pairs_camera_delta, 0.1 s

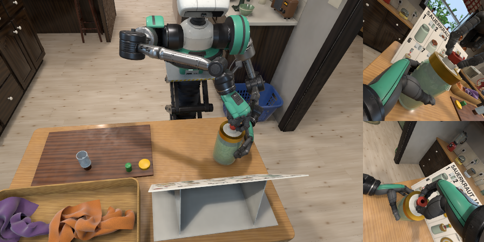R 192 11 774, -4 69 72, 72 52 -46, 22, tips 18 27 124, 24 63 125, 6 64 124, -10 43 56, -22 42 51. L 190 87 855, -90 41 -17, -42 -67 62, 93, tips 15 8 124, 21 -101 126, 4 -99 126, -13 -98 123, -28 -94 107. Base. Camera 760, 5 -69 -73

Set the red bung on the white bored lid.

R: position x=-2 y=+2 z=+0 rotation rx=+0.2 ry=-0.1 rz=+0.4 grip=-12 thumb thumb_x=+0 thumb_y=-1 thumb_z=+0 index index_x=+0 index_y=+0 index_z=+0 ring ring_x=+0 ring_y=+0 ring_z=+0 little little_x=+1 little_y=+0 little_z=+0 | L: position x=+1 y=+1 z=+0 rotation rx=+0.3 ry=+0.0 rz=+0.0 grip=-15 thumb thumb_x=+0 thumb_y=-27 thumb_z=+3 index index_x=+1 index_y=+10 index_z=+2 middle middle_x=+0 middle_y=+17 middle_z=-1 ring ring_x=+1 ring_y=+4 ring_z=+0 little little_x=+0 little_y=+0 little_z=+0 | base forward=+0 left=+0 turn_left=+0.0
